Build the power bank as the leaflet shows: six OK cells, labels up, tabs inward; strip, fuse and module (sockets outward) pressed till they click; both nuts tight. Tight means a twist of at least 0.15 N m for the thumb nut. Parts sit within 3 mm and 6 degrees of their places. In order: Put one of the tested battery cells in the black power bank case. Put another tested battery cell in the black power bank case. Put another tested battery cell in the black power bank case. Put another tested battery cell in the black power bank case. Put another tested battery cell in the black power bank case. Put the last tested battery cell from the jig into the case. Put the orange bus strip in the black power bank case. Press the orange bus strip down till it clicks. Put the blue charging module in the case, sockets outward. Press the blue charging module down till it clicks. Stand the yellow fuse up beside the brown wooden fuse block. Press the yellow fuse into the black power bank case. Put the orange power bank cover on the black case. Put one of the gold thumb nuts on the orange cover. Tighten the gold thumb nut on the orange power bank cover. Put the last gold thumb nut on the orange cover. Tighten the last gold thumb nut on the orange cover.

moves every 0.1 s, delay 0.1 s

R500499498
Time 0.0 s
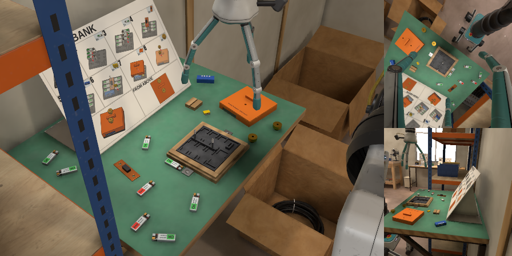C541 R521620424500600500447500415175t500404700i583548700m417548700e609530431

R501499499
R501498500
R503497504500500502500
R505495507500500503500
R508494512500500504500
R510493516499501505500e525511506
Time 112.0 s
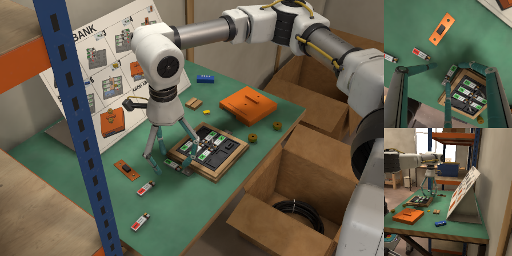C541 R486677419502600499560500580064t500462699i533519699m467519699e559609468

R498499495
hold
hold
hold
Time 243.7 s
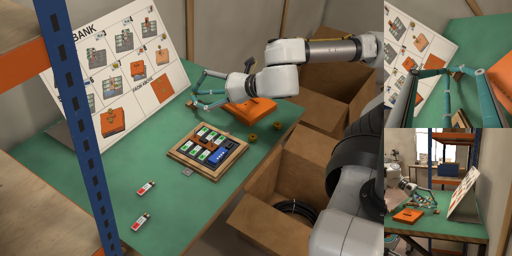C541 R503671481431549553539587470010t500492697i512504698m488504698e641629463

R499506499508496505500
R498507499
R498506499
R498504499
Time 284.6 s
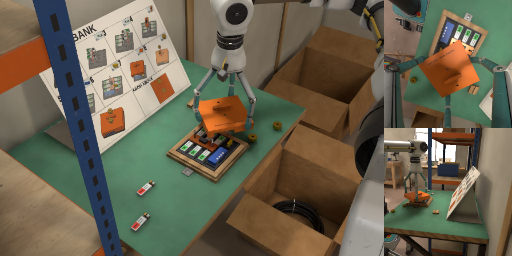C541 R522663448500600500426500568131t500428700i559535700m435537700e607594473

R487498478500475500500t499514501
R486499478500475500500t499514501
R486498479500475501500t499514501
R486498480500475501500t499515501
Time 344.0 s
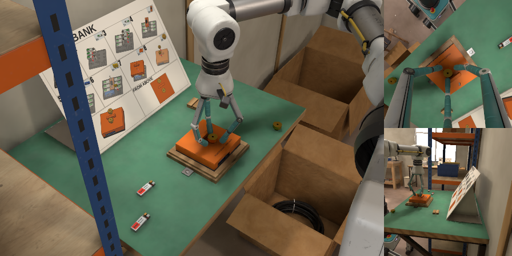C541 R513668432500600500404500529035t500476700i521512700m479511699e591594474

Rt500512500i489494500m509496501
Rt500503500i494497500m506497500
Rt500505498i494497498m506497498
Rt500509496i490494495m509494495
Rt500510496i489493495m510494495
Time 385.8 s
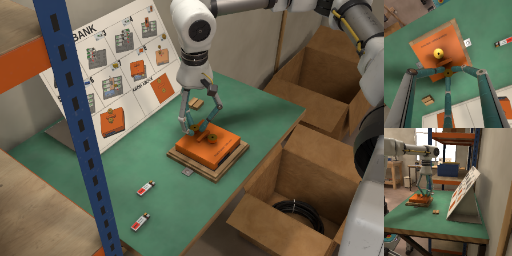C541 R502668440500600500400500507019t500485698i514507699m486509698e585593473

R501499499500542500500e503498500
R500499499501551500500
R500499499501557500500
R500499499500559500500t500504499i490498497m506495498
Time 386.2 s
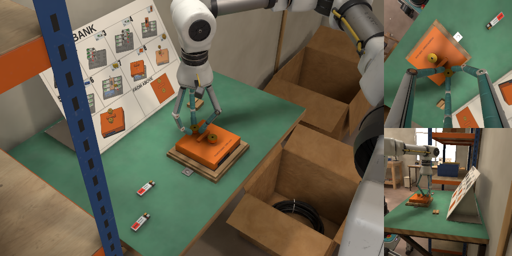C541 R502668440500600500408500539019t500485698i515507699m486508698e585592473

R501499499500560500500e503498500
R501499499500560500500m506495498
R501499499500560500500t500505498i491497497
R501499498500560500500
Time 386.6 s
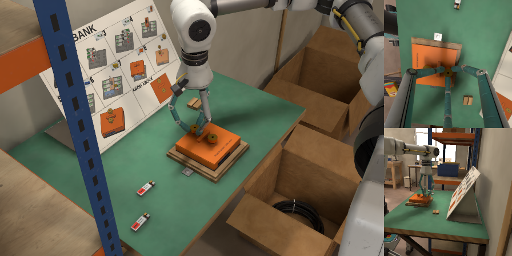C541 R503668440500600500456500590020t500484699i514508699m485508699e585591473

R501499499500560500500e503498500
R501499498500560500500
R501499498501560500500
R500499498501560500500e502497500
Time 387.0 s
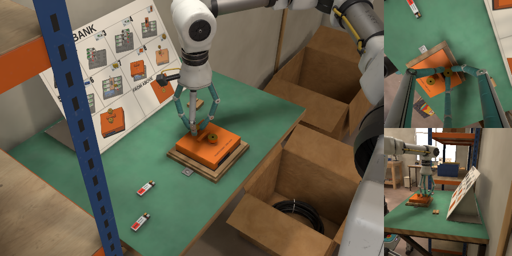C541 R503668440500600500520500598020t500484698i515507699m485508699e585590473

R500499499501560500500
R500499499500561500500
R500499499500561500500e502497500
R500499499500561500500
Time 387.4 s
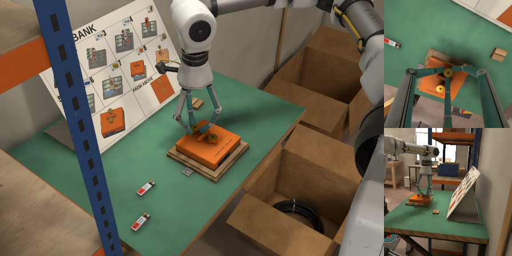C541 R502668440500600500575500566020t500484698i515507699m485508699e585589473

R500499499500560500500
R500499499500560500500
R500499499500560500500e503496500
R500499498500560500500
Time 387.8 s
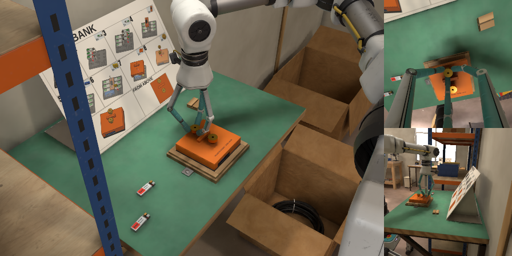C541 R502668440500600500600500506020t500484698i514507699m485508699e585589473

R500499498500560500500
R500499498500560500500i490497497m508495497
R500499498500560500500t500505499i491497497m507495498
R500498498500560500500e501497500
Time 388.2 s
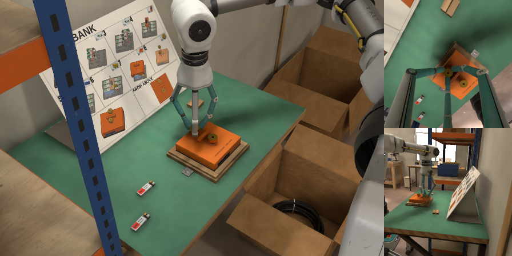C541 R502668440500600500583500444020t500484698i515508699m485508699e585587472

R500498498500560500500
R501499498500560500500
R501499498500560500500
R501499499500560500500
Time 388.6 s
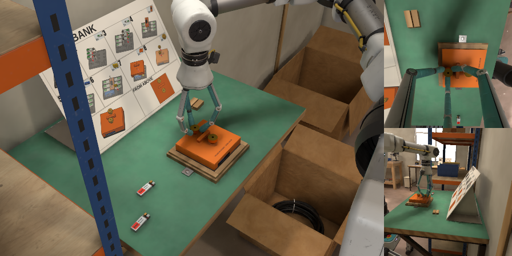C541 R502668440500600500532500405020t500484699i515507699m485507699e585586472

R500499498500561500500
R500499498500561499500e501495499
R500499499500560499500
R500499499500555500500i490497497m508496497
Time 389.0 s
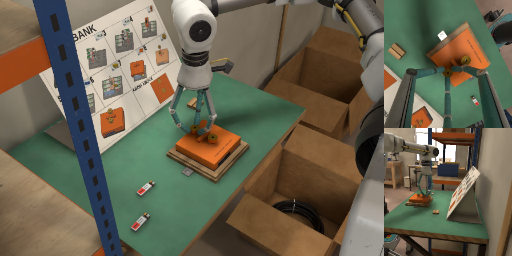C541 R502668440500600500468500405020t500484699i514507699m485507699e585586472

R500498499500546500500
R500499499500534500500
hold
hold
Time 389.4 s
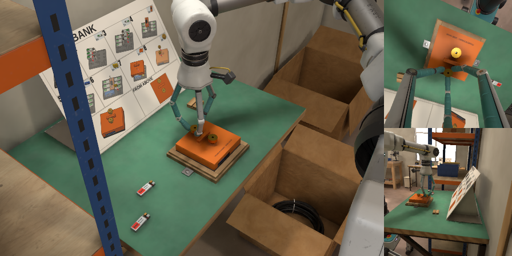C541 R502668440500600500424500435020t500484699i515508699m486508699e585584472

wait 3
Rt500504499i492497498m506496498
Rt500502499i497499499m502499499
Rt500499500i501500500m499500500
Rt500499500i501501500m499501500
Rt500498500i501501500m498501500
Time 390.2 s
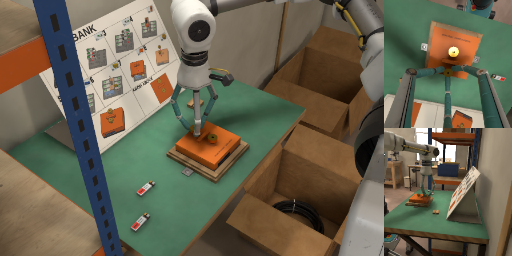C541 R502668441500600500419500441021t500484698i515508699m485508699e584584472

Rt500497500i502502500m498501500
Rt500495500i503503500m496502500
Ri504503500m496503500
Rt500497501
Rt500498501
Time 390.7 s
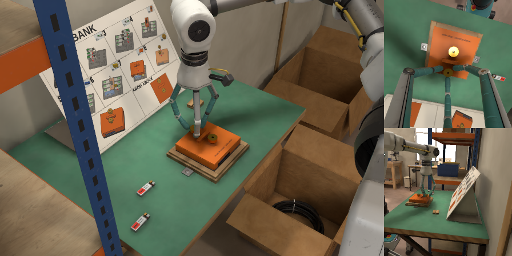C541 R502668441500600500419500441032t500478699i519511699m480511699e584584472

R501498498500499500500m499501501
R501497498500490500500e503498500
R500495498500478500500
R500495498500461500500
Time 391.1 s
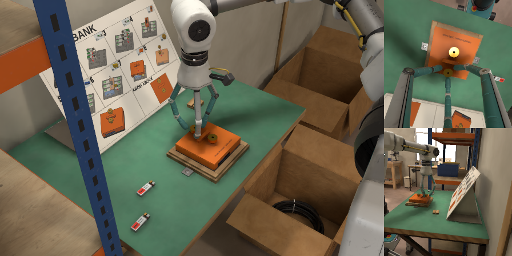C541 R502668440500600499422500437036t500476700i521512699m478512700e585584472

R500495499501447500500
R501497499501437500500e504504502
R501498499500433500500
R501498498500431500500
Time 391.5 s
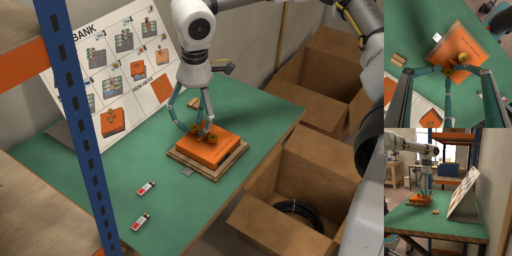C541 R502667441500600500467500405036t500476700i521512699m478512700e585585472

R500499499500430500500
R500499499500430500500e503505501
R500499499500430500500
R500498498500431500500
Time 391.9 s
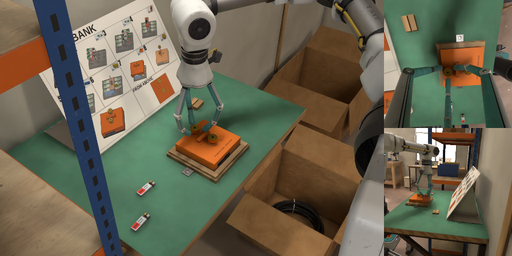C541 R502667440500600500541500409036t500476700i521512699m478512700e585586472

R500498498500431500500
R500499498500430501500e502503501
R500499498500430501500
R501499498500430500500
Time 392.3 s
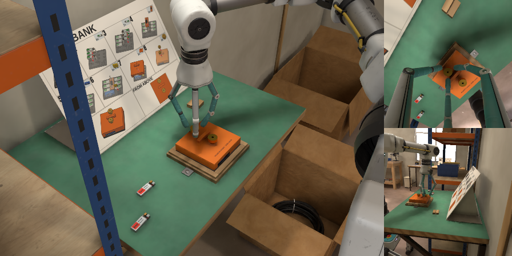C541 R502667440500600500592500462036t500476700i521512699m478512700e585587472

R501498498500430500500
R500499499500430500500
R500499499500431500500e502504501
R500499499500431500500
